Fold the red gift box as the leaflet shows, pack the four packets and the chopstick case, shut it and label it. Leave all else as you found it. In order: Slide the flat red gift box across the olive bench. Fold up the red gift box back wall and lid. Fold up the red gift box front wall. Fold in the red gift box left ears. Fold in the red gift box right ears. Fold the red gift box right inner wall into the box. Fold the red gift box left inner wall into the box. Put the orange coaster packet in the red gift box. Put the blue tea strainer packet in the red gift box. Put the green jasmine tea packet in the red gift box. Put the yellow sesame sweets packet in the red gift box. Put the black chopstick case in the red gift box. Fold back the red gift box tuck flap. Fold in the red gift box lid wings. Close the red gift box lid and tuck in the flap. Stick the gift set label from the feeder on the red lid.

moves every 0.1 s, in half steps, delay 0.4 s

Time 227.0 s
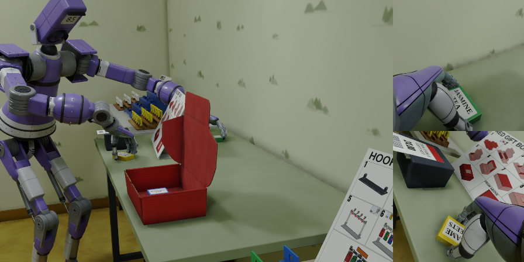C512 R423623712500600500566500575047t515514625i521576626m504577625r488576622e339559677 L516621776503581441400507505080t515497625i521401626m504403625r488405622e430560842

R500468500t500520496i500487498m501492499r500496499 L499484506
R497434499t499516497i500490498m500494499r500498500 L498468518
R496406498500502500500t499512498i499493499m500496499 L495456542t500466496i498513501m501518499
R491398494500504500500t498509499i499494499m500497499e486448480 L492452562
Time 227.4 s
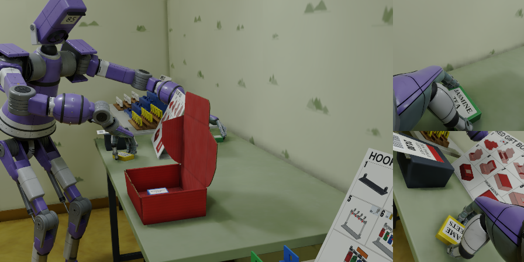C512 R423623712500600500566500575044t516516624i521575625m504575625r487574622e339559677 L516620776503581441400507505079t516497625i521402627m504404625r487407621e430560842

R477408474500514500500t498507500i500496500m500498500e463448472 L492446576
R458432454500526500500e438458467 L490442577
R440464437501532502500t500511499i500495500m500497500e416472466 L487432572t498466496m502518498r502507501
R429484430503536501500t500512498i500494499 L486420568
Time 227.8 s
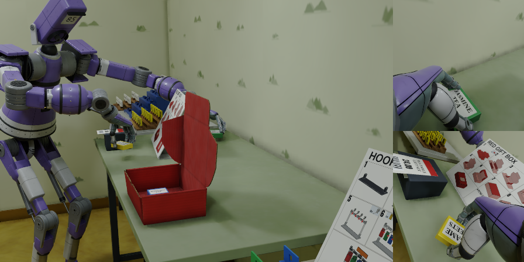C512 R422605712500600500567500574045t516514624i521575625m504575625r487575622e337551673 L515612784503581441400507505074t517496625i521409628m502403626r487407621e429555851

R425498430501538502500t500511498i500495499 L486416561
R425498430500538500500t500509499i500496499 L486408554
R428498431500538500500t500508499m500498499 L485402537
R428498428500538500500t500509499 L489392522
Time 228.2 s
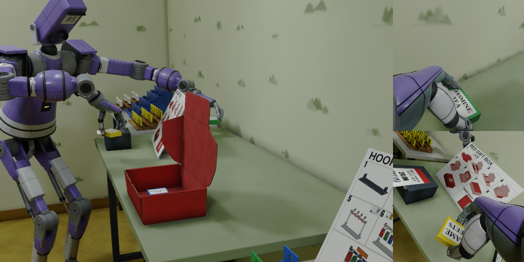C512 R410596700500600500582500558046t515514625i521575626m504575626r487575622e320544666 L513599800503581441400507505074t516496625i521409628m502403626r487407622e423547865

R427498429500538500500t500511499i500495499m500497499 L494390512t497467496i498510500m503519498r502508500
R423500431501536502500t500514498i500493499e410478511 L495394506500502500500
R427498434501536502500t501515498m500496499 L481400494
R428496435500538500500r501497499 L463410482500502500500
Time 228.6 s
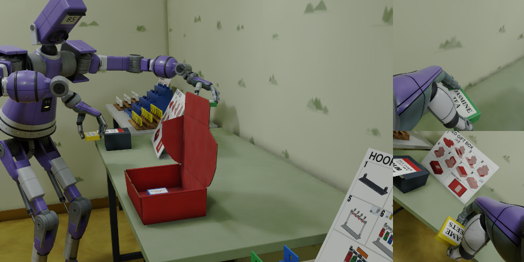C512 R394595684501600500595499532046t515514624i521575625m504575625r487575622e299542665 L510577809503581441400507505074t516496625i521409628m503403626r487407622e418540873

R426498432498538501500 L440440466500506500500
R422500430498538501500t500513499 L421464453500508500500t499468497i498509501m502518499
R424504433501538502500 L411486442500508500500
R424504433500538500500r500499500 L408492437500508500500
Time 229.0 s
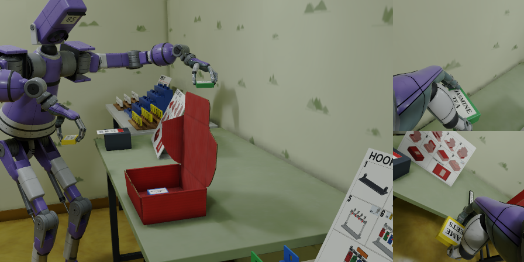C512 R378595670501600500600499504045t515514624i521575625m504575625r487574622e280538668 L506556808502581441400507506075t514496625i521409627m504403626r488406622e417535875

R435504438500534500500 L420494448498508501500
R445502445498530501500t499512498i499494499 L435494460498506501500t499466496
R468500468498518501500t499511498 L465496478
R490500490t499511499m501497500
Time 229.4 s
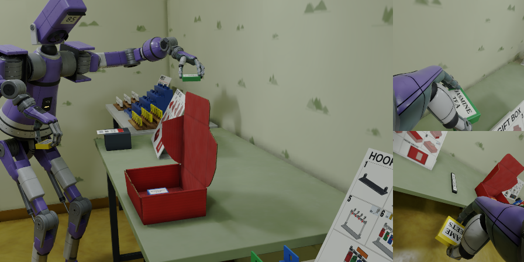C512 R362595655501600500597499476045t516514625i521575625m504575625r488574622e266536674 L488551796500581441401508511075t514496625i521409628m504403626r488406622e412533879

Rt500511499i500494499
Rt500513498 L502500499500502500500
L499500498500502500500
Rt500512499
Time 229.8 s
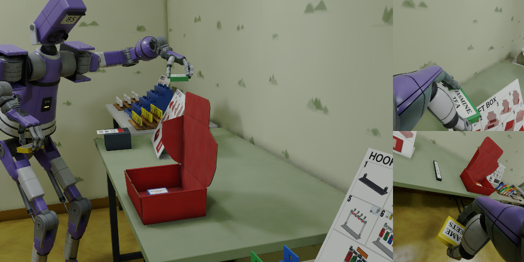C512 R354595648500600500593499462046t515514624i520575625m504575625r488575622e261534677 L479550791498581441401508513075t514496625i521409628m504403626r488406622e410533881

Rt500511499
R500500500
Lt500466496i497509500r501509501 B501498501
B501496502
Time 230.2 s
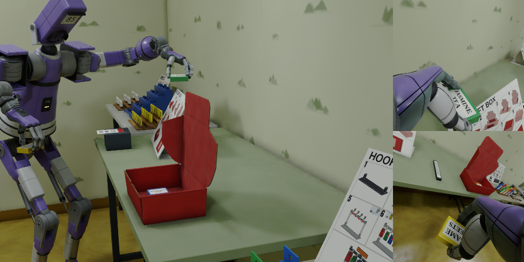C512 R354596648500600500593500462046t515514624i521575625m504575626r488575622e261534677 L479550791498581441401508514075t514496625i521409628m504403626r488406622e411533881

B501494503
B502492504
Lt500467497i498508501r502508500 B502491505
Rt501511499 B503490506
Lt500468497 B503488506
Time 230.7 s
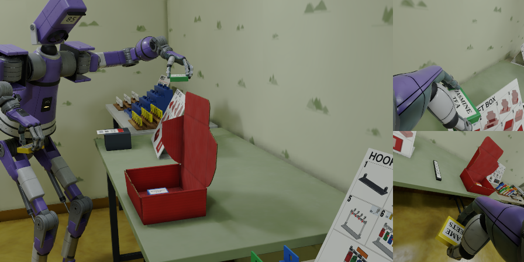C512 R355596647500600500593500463046t515514624i521575625m504575626r488575622e261534675 L479550790498581441401508514075t514496625i520409627m504403626r488406622e410533880

B503487507
Lt500467496m502519498r501509501 B504485508
B504484509
B504482510
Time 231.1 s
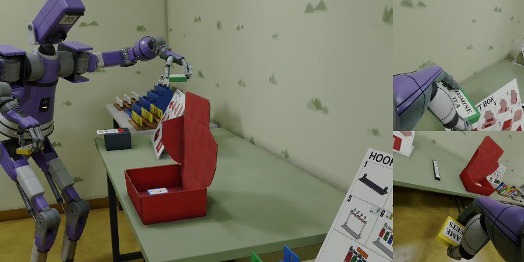C512 R355596644500600500593500464046t515514624i521575625m504575626r488575622e262534670 L477550789499581441401508512075t515496625i520409628m504403626r488406622e406533877

B505480510
B506479511
B506478512
B506476513
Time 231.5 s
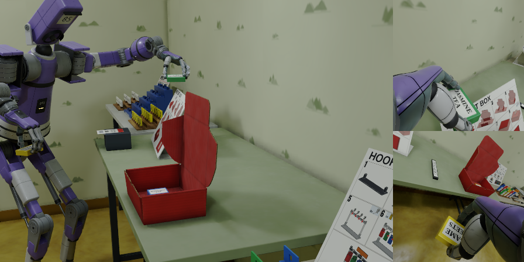C512 R356596639500600500594500466046t516514624i521575625m504575626r488575622e262534664 L475550787500581441401508510075t515496625i520409628m504403626r488406622e403533874

B506475513
Lt500468497i498507501r501508500 B506474514
B507473515
B508472515
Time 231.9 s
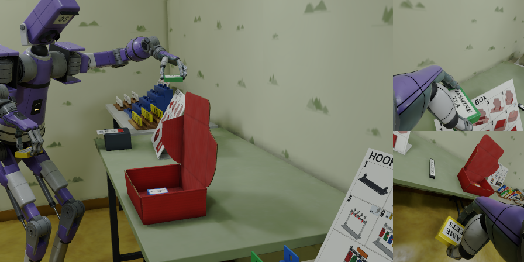C512 R359596631500600500595500470046t516514624i521575625m504575626r488575622e264534651 L472550783502581441401508507074t515496625i520409628m504403626r488406622e395533866

B508470516
Lt499467496r501509501 B508469517
B508468517
B508467517
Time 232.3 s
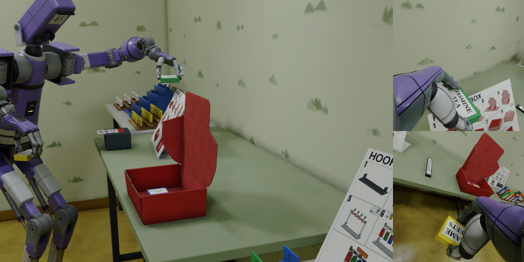C512 R361595622500600500597500474046t516514624i521575625m504575626r488575622e266534637 L468550779505580441400508502074t515496625i520410628m504403626r488406622e388533858

Rt499511499m499496499 B509466518
B509465519
B510464520
B510463520
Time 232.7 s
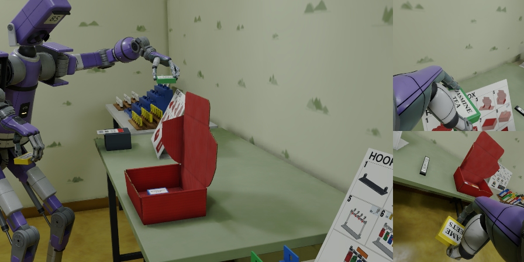C512 R365596611500600500598500479046t516514624i521575625m504575626r488575622e269534622 L463550773508581441400508497074t515496625i520410628m504403626r488406622e380533849

B510462520
B510462520
B510462521
B510462521
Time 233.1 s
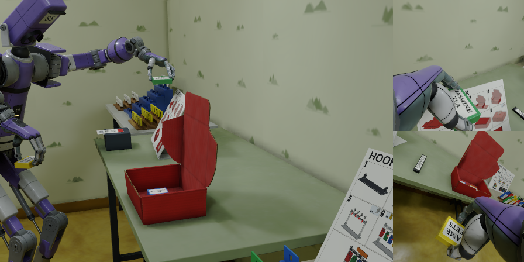C512 R370595599500600500599500485046t515514624i521575625m503575625r488575622e274534604 L459550767511580442401508492074t515496625i520410628m504403626r488406622e371533837

B510460521
B510460521
B511460522
B511460522
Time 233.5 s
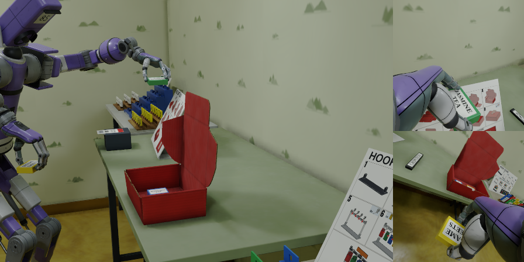C512 R376596587500600500600500491046t515514624i521575625m503575625r488575622e280534586 L455550759515581443401508486074t515496625i520410628m504403626r488406622e362533824

B511459522
B511458522
L500498498t498467496i498506500r501508501 B511458522
B511458522
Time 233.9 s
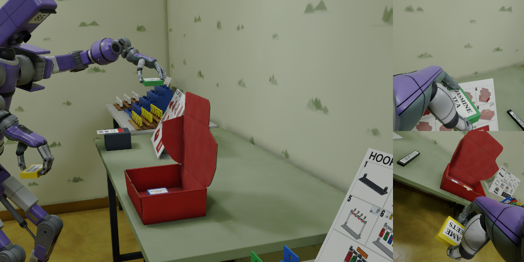C512 R384596574500600500600500497046t515514624i521575625m503575625r488575622e287534567 L451550751518581444403508479074t515496625i520410628m504403626r488406622e354533810

B511459522
B511459523
B511458523
B511458522
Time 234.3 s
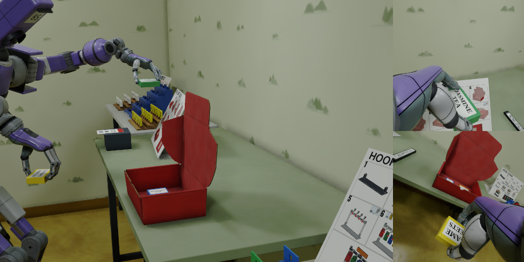C512 R392596561500600500600500504046t515514624i521575625m503575625r488575622e296534548 L447550743522581445404508473074t515496625i520409628m504403626r488406622e347533795

Lt498468497m502519499r501508500 B511459521
B511460522
B511460522
B510460522
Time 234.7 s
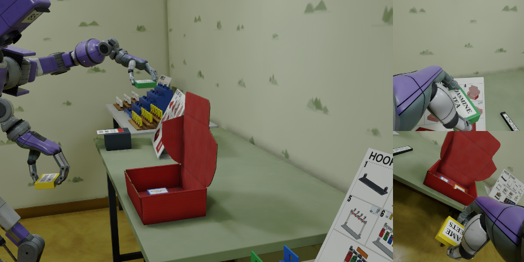C512 R400595551500600500600500510046t515514624i521575625m503575625r488575622e304534534 L444550736525580446406508467075t515496625i520409628m504403626r488406622e342533783

Lt499467497r501509501 B510461521
B510462521
B510461521
B510463520
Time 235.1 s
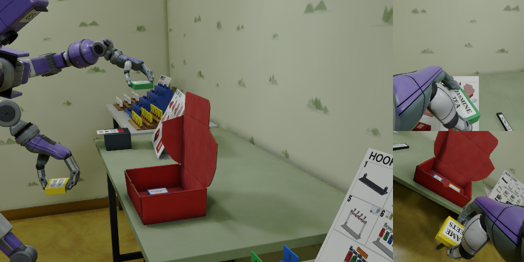C512 R411596539500600500599500517046t515514624i521575625m503575625r488575622e318534512 L442550726529581448409508460075t514496625i520409628m504403626r488406622e336533764

B510463519
B509463519
B509465519
B509466519
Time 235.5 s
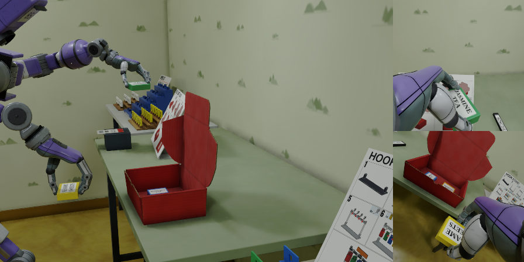C512 R420596530500600500597500522046t515514624i521575625m503575625r488575622e326534501 L440550719532581450411508455075t514496625i520409628m504403626r488406622e332533753

B509467518
Rt501511499i500495500m501496499 B508468517
B508468517
B508470516
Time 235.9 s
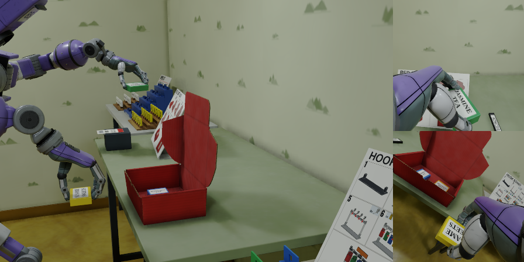C512 R431596520500600500596500529046t515514624i521575625m503575625r488575622e341534483 L438550709535581452414508450075t514496625i520409628m504403626r488406622e329533735

B508471515
Rt500509499i500495499m500497499 B507472515
Rt499508499i500496499 B507473515
Rt499507499 B506475514
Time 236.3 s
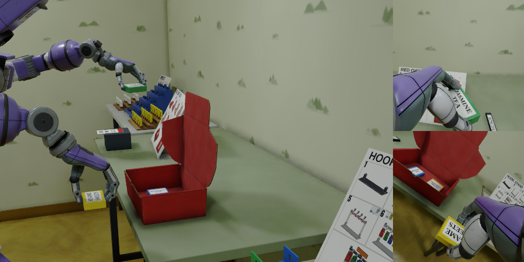C512 R440596513500600500594500534046t516514625i521575626m504575625r488575622e352534471 L438550702538581454417508445075t514496625i520409628m504403626r488406622e327533723

B506476513
Rt500511499i500495499 B506477512
Rt500514499i500494499m500496499 B505479511
Rt501515498 Lt500466496i499507501m502520499r501508501 B505480510
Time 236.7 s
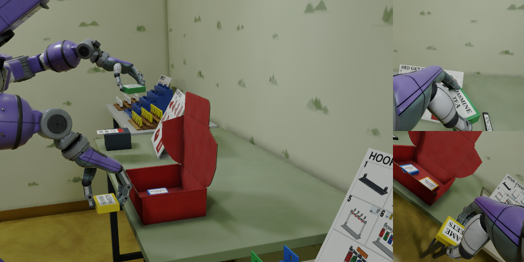C512 R448596507500600500593500538046t516514624i521575626m504575625r488575622e362534462 L437550696540581456419508441075t514496625i520409628m504403626r488406622e326533712

Ri500493499 B505482510
Rt500513498i500494499 B504483510
Rt500512499 B504484509
Rt500511499 B504486507
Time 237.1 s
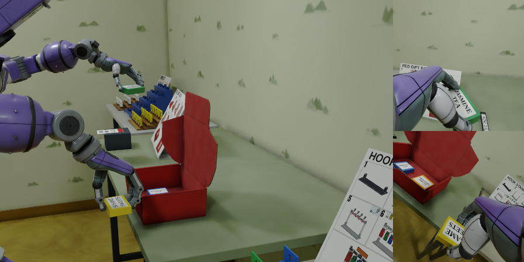C512 R455596502500600500591500541045t515514625i521575625m504575625r488574622e370534455 L438550691541581457421508439075t514496625i520409628m504403626r488406622e325533703

B503488506
Ri500495500 B502489506
Rt499511499 B502490505
B502492504
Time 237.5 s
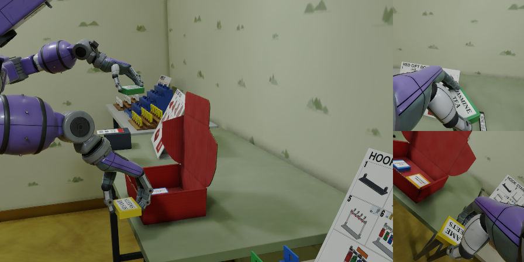C512 R460596499500600500590500544045t516514624i521575625m504575625r488574622e376534450 L437550688542581459423508437074t514495625i520409628m504403626r488406623e325533697

Rt499510499i500495499m500497499 B502494503
Rt500509499 B501496503
Rt500508499i500496499 B501497502
Rt500509499
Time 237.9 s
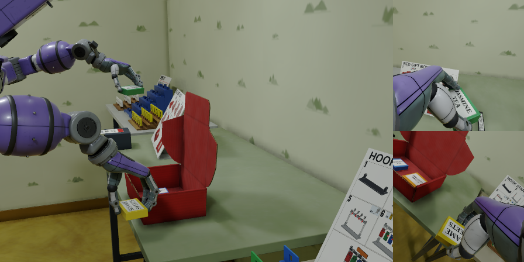C512 R463596498500600500589500545046t516514625i521575626m504575625r488574622e379534447 L437550686543581459424508435074t514495625i520409628m504403626r488406623e325533694

Rt500511499i500495499
Rt500513498i500494499m500496499
Rt500514498
hold
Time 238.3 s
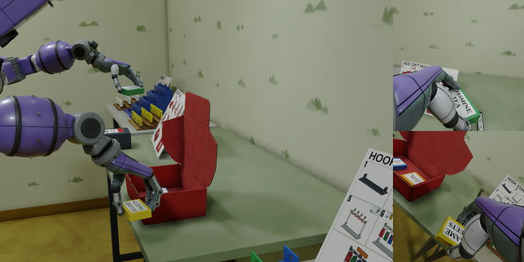C512 R464596497500600500589500546046t515514624i521575625m504575625r488574622e381534445 L438550685543581460425508435074t514495625i520409628m504403626r488406623e325533692

Rt500513499
hold
hold
L500518477500506500500
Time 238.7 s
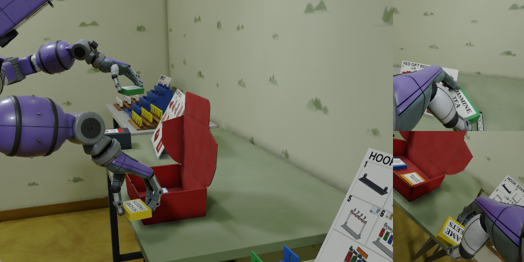C512 R464596497500600500589500546045t515514624i521575625m504575625r488575622e381534445 L438550685543581460425508435074t514495625i520409628m504403626r488406623e325533692

Rt500511498m501496499 L500540452500514500500
Rt500511499 L501554432500518500500t501466496i499506500m501520498r500507500
Rt500510499i500495500 L500558421500520500500
Rt500511499 L499562417500520500500
Rt500512498 L497566417500520500500
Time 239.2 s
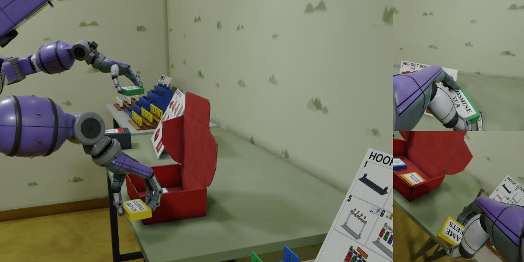C512 R464596497500600500589500546045t515514625i521575625m504575625r488575622e381534445 L438553681542581458422508437074t514495625i520409628m504403626r488406623e325533692

L499564417500522500500r501508501
Rt500510499i500495499 L503562418500522502500
Rt500509499m500497499 L507562415498520501500
L510560412498520500500
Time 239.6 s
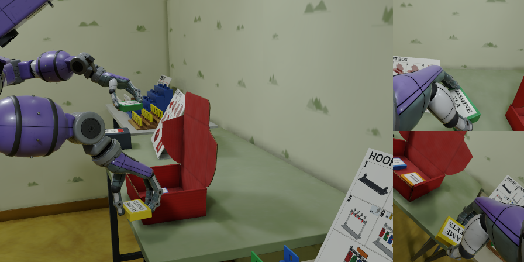C512 R464596497500600500589500546046t515514625i521575626m504575625r488575622e381534445 L437566664535581453414508449074t516495625i520409627m504403626r488406622e326535692

L515552409500520500500t498466496r501507500
Rt500511499m500496499 L518544407500518500500e564538494
Rt501512499i500494499 L523534403500516500500e571538489
L527524402500514500500e579544481
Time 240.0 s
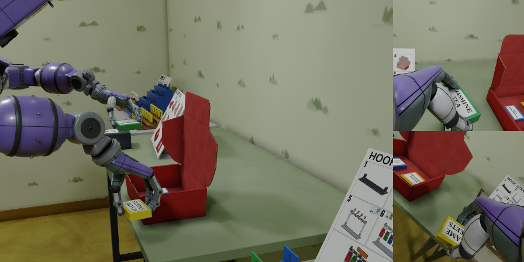C512 R464596497500600500589500546046t515514624i521575626m504575625r488575622e381534445 L438579646527581447407507463074t516495625i520409627m504403626r488406623e334541692

L532520399500512500500e585546474
Rt500512499 L535514397500512500500
L536508400500510498500
L536508402500510500500
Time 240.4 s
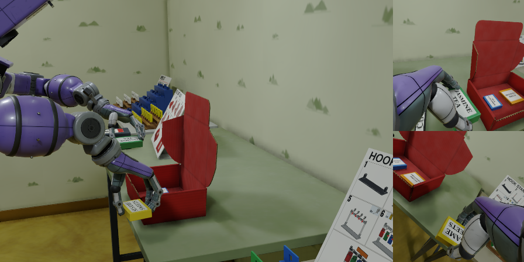C512 R464595497500600500589500546046t516514624i521575626m504575625r488575622e381534445 L442588625520581444403507476074t515495625i520409627m504403626r488406622e349550690

L540510403500510500500e586530446
Rt500510499i500495499 L547510405500508500500e583524441
L557508405500506498500e584522429
L566504414500504498500e579514425
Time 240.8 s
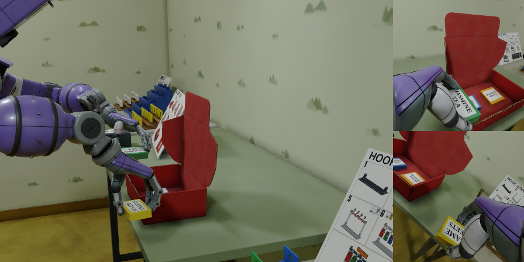C512 R464596497500600500589500546046t516514625i521575626m504575625r488575622e381534445 L449591603515581443402507484074t515495625i520409627m504403626r488406622e368560681

Rt500511499 L572502421
Rt500512498i500494499 L574504428
L561526448
L543552468
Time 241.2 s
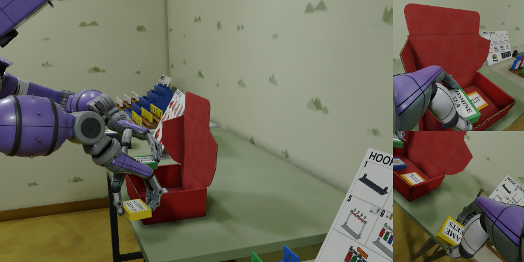C512 R465595497500600500589500546046t516514625i521575625m504575625r488575622e381534445 L458593585512581442401507489074t515495625i520409627m504403626r488406622e382563670

Rt500513499 L523574483e504530468
Rt500514499i500493499 L510580494t497466496i500507501r501508501
Rm500495499 L502566500
L500546502
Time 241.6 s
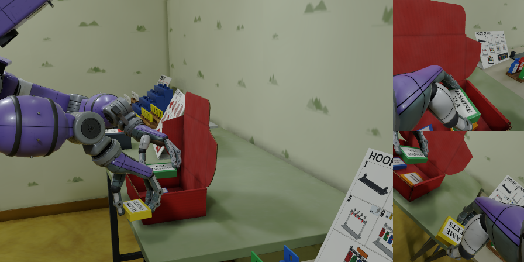C512 R465596497500600500589500546045t516514624i521575625m504575625r488575622e381534445 L474597569511581442401507491074t515495625i520409627m504403626r488406622e396567652

Rt500512498m500496499 L500530502
Ri499494499 L498524501
Rt500511498 L500512502
hold
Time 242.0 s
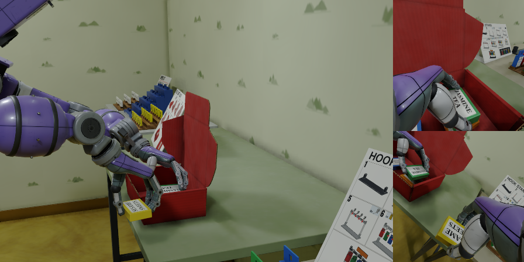C512 R464596497500600500589500546045t516514625i521575625m504575625r488575622e381534445 L476611567511581442401507491074t514495625i520409628m504403626r488405623e395572649

Rt500512499
Rt500514499i500493499 Lt500466496i499506501r500507501
L500500500500500500500
Rm500495499
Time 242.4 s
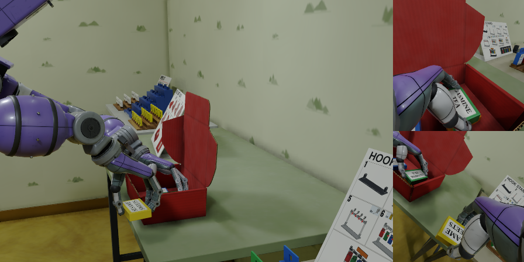C512 R464595497500600500589500546045t516514624i521575625m504575625r488575622e381534445 L476615567513580442401509490074t514495625i521409628m504402626r488405623e394575648

hold
hold
L500500500500500500500
hold
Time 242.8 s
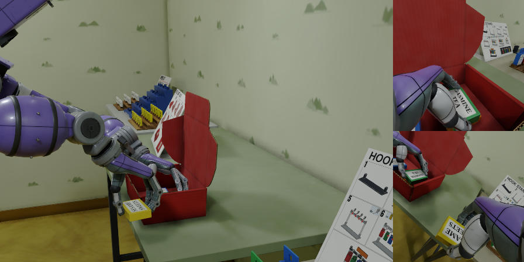C512 R464596497500600500589500546045t516514625i521575625m504575625r488575622e381534445 L476615567513580442401509490074t514495625i521409628m504402626r488405623e394575648

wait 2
Lt501468496m501517499r501506500
Rt499512498m500496499 Lt500485500i499503500m501509500r500503500
Rt499511498i500494499 Lt499500500i500499500m500500501r499500500
Rt499510499 Lt499501500m500499500r500499500
Ri500495500 Lt499501500i500498500m500499500r500498500
Rt500512499i500494500 Lt500501501i500498500m500499500r501498500
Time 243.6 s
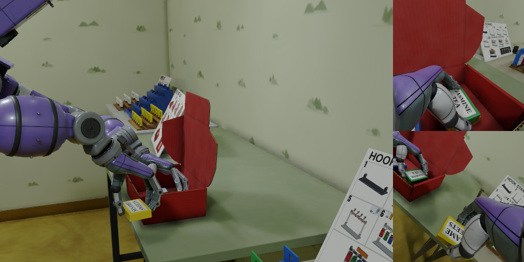C512 R464596497500600500589500546045t516514625i521575625m504575625r488574622e381534445 L476614567513580442401509490074t515495625i521409628m504402626r488405623e394575648

Rt500513498i500494499 Lt500502500i500497499m500498500r500498501
Rt500512499 Lt501510498i500492498m500494499r500494500
Rt500510499i500495499 Lt501511498i500490497m500495499r500495499
Li500491498m500498500r500496499
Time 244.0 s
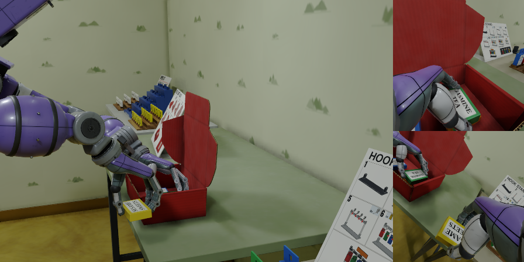C512 R464596497500600500589500546046t515514625i521575626m504575625r488574622e381534445 L476614567513580442401509490079t514498625i521408628m504400626r487403623e394575648

Lm500501500r500498499
Lt500501500i500499500
Lt500501500
Li500501500
